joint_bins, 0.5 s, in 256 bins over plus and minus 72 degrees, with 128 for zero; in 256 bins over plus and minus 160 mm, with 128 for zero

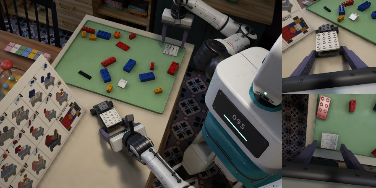R joints -66 13 95 118 -107 110 -95, -71 -568 58, 0 0 -100, 66 -75 0, 80. L joints 75 -12 -102 72 85 -27 -8, 372 -330 20, -1 -77 -64, -100 1 0, 89. Torso joints 356. Base. Camera 658 230 1110, -34 -48 -81, -85 52 5

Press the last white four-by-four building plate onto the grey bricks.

132 125 118 125 120 120 125 159 128 128 128 128 128 128 128 159 128 128 128 128
